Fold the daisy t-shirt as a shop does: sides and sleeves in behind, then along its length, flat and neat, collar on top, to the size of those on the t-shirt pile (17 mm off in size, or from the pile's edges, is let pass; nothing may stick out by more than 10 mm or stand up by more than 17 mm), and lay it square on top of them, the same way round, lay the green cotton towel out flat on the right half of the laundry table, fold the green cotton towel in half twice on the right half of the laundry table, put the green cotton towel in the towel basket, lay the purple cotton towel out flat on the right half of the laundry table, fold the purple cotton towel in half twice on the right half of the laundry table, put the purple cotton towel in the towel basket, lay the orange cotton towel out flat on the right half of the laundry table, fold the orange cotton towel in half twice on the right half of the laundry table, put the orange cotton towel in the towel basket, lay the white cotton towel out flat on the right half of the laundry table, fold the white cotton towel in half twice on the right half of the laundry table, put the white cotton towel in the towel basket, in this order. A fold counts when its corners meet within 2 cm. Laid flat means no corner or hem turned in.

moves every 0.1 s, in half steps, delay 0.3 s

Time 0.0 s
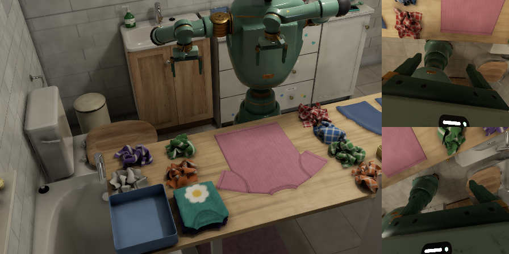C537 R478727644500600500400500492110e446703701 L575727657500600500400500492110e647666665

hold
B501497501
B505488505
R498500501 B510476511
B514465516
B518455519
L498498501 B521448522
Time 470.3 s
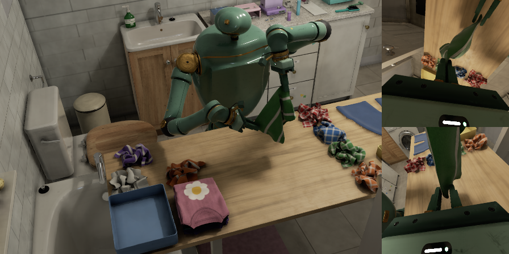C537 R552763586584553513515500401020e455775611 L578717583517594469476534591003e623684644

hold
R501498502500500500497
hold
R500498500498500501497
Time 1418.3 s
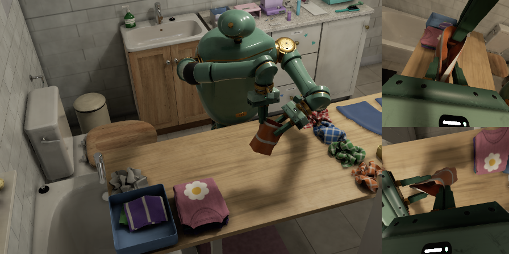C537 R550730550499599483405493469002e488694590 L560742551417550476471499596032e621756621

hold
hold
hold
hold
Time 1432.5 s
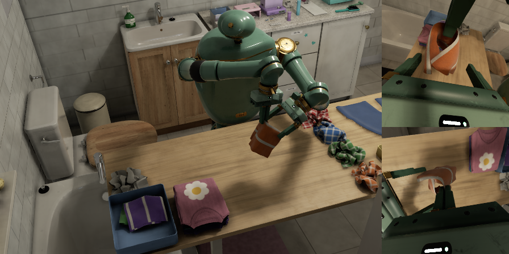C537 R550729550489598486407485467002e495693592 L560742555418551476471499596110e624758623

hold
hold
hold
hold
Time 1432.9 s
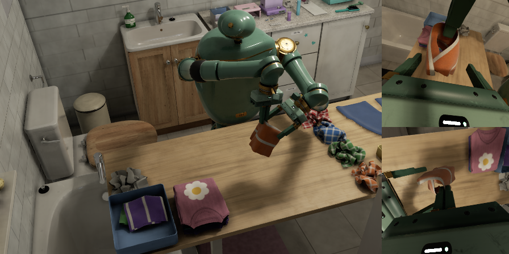C537 R550730550489598486407484467002e495693592 L559742555417550475471500596110e623759623

hold
hold
hold
hold
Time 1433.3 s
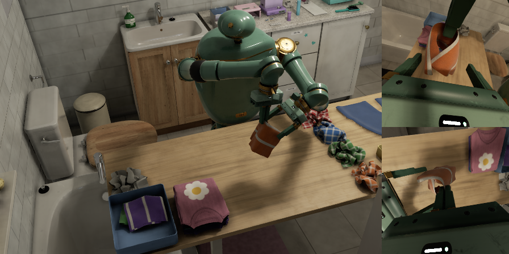C537 R550730550489598486407484467002e495693592 L559742555417550475471499596110e624759623

hold
hold
R501498502501500496500
R498498501500500494500
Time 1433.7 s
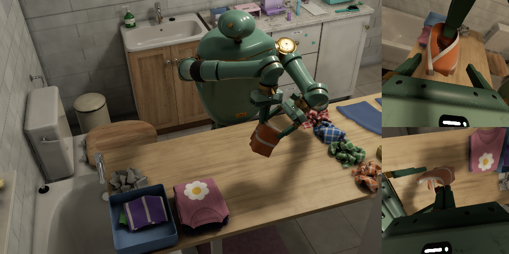C537 R550730550489598486407484467002e495693592 L559742555417550475471499596110e624759623

R498498501501500489500 L501498502
R501496502503500487500 L503498503
R501498502502500485500 L503498503
R499500502502500485500 L503498503
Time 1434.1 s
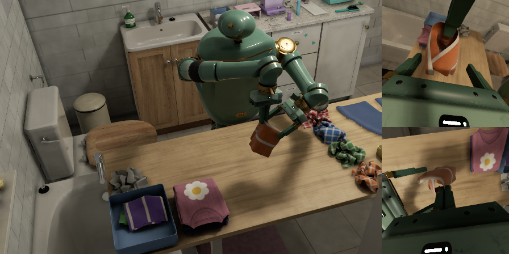C537 R550730550492599486407487466002e493693591 L559742555417550476471499596110e624759623

R498500501504500484500 L502498501
R500498500504500484500 L502498501
R500498500503500487500e480520489 L502496501
R501498502503500487500 L502496501
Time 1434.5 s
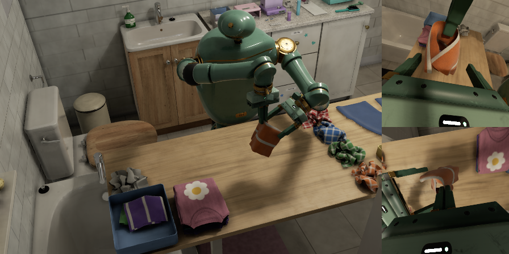C537 R550730550504599488406500466002e486695589 L560742556417550475471499596110e624759623

R501498502502500485500 L502498501
R501500504502500485500
R499500502502500485500 L503498503
R499498502502500485500
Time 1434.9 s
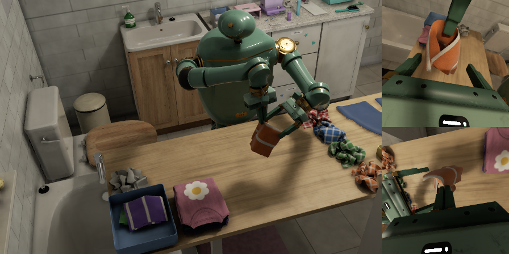C537 R550730550513599490406509467002e483698588 L561741555417550475471499596110e624758623

R499498502502500485500 L503498503
R501498502502500485500 L503498503
R501500502502500485500 L503498503
R498498501503500487500
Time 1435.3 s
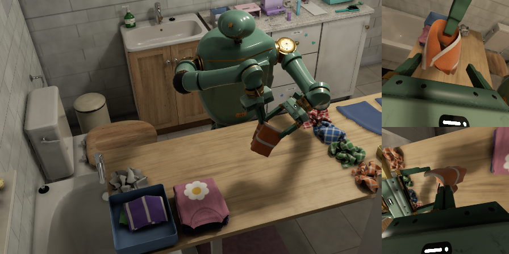C537 R550729550524597491408520467002e477701587 L561741556417550475471499596110e625758623

R499498502503500489500 L501496502
R501498502502500491500
hold
L501498502
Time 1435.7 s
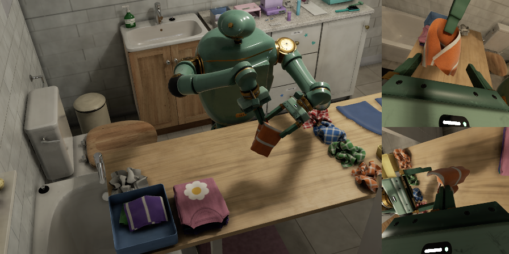C537 R550730550533594492410529467002e472704586 L562741556417550475471499596110e625758624

hold
hold
hold
hold
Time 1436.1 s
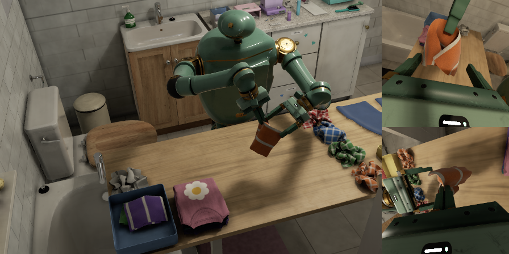C537 R550730550536593493411532467002e471705586 L562741556417550476471499596110e625758623

hold
hold
hold
hold
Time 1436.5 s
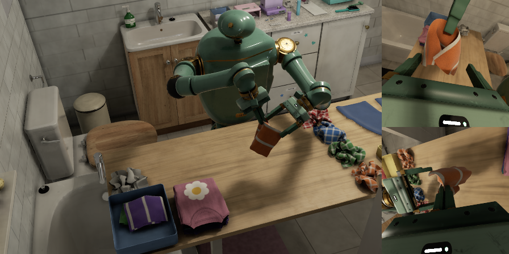C537 R550730550536593493411532467002e471705586 L562741556417550475471499596110e626758623

hold
hold
hold
hold
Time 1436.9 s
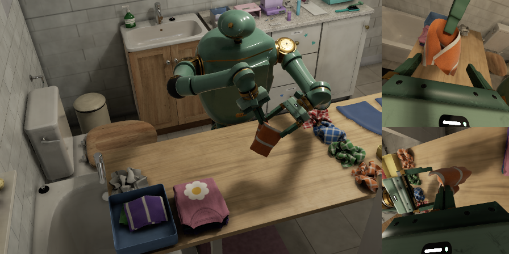C537 R550730550536593493411532467002e471705586 L562741556417550475471499596110e626758623

R501500502498500499500
R501500502495500495500
R498498501492500494500
R498498501490500493500
R501498502487500491500
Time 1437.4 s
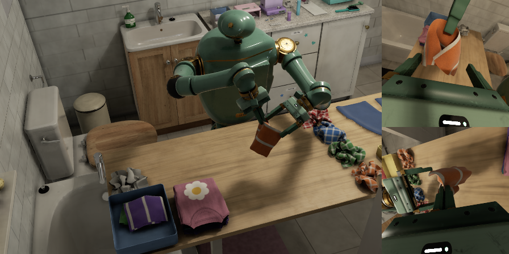C537 R550730550536593492411532467002e471706586 L562741556417550476471499596110e626758623

R500498500487500491500
R501498502487500491500
R501500502490500493500
R501500502490500493500
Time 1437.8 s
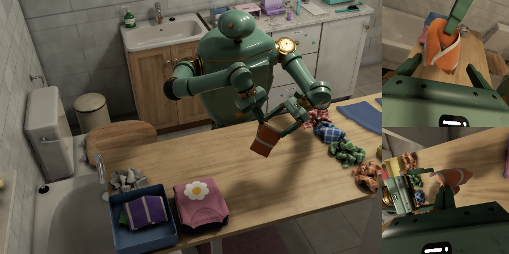C537 R550730550541590485413534465002e467708586 L562741556417550476471499596110e626758623

R498498501487500491500
R499498502487500491500
R499498502487500491500
R498498501487500491500
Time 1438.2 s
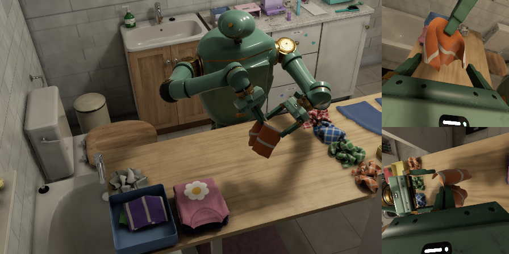C537 R550730550546586477415536462002e463710586 L562741556417550476471499596110e626758623

R498498501488500493500
R498498501490500493500
R501498502489500491500
R501498502487500491500
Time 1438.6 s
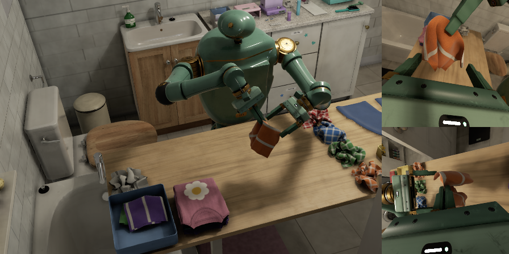C537 R550730550551580469417537458002e458713586 L562741556417550476471499596110e626758623

R501500502490500493500
R501500502497496490500
R500500500506494490500
R500500500511494495500
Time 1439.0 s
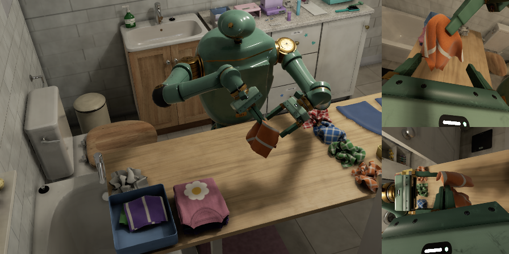C537 R550730550556574462419538455002e455716587 L562741556417550476471499596110e626758623

R501498502512496499500
R501498504513498501500
R499500502513498503500
R498500501514498504500
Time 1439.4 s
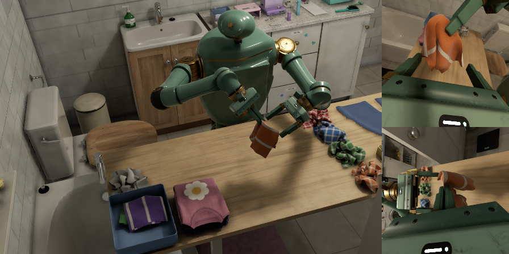C537 R550730550561572466423544454002e453719587 L562741556417550476471499596110e626758623

R498498501514498504500
R501498502516498504500
R501498502515498502500
R501498502513500503500
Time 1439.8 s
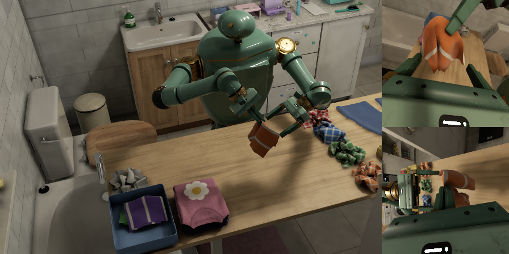C537 R550730550560575474423547457002e455718587 L562741556417550475471499596110e626758623

R499498502513500503500
R501498502514498504500
R499498502514498504500
R499500502509498504500
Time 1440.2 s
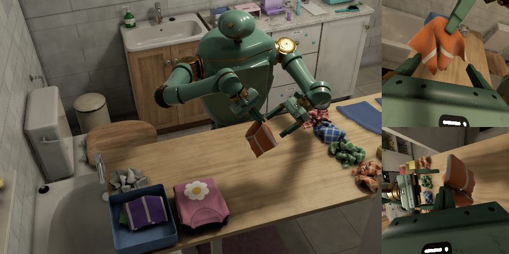C537 R550730550559579483422550461002e457716586 L562741556417550475471499596110e626758623

R501500502507500502500
hold
hold
hold
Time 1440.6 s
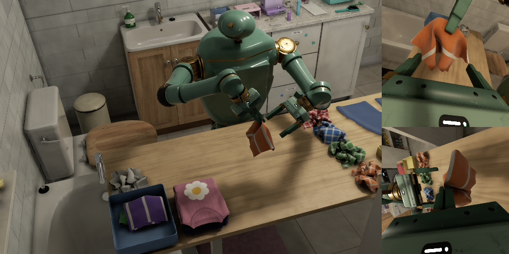C537 R550730550557582491421551465002e460715585 L562741556417550475471499596110e626758623

hold
hold
hold
hold
